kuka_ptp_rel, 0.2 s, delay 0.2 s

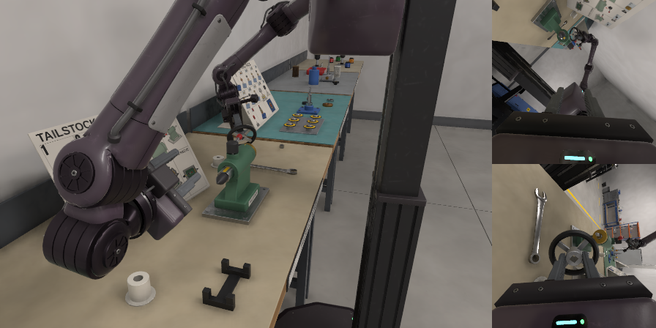R joints 61 44 -104 61 -67 59 81, 369 -206 121, -43 78 -46, -4 49 87, 31. L joints 83 76 -147 63 -20 113 -37, 288 447 270, -9 -100 0, 71 -6 71, 40. Torso joints 931. Base. Camera 61 931 494, 23 -90 -38, -97 -25 0

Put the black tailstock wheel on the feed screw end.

R: PTP_REL {A1 -7.58, A2 2.50, A3 7.63, A4 2.91, A5 2.36, A6 0.62, A7 6.50}
R: GRIP(0.0)
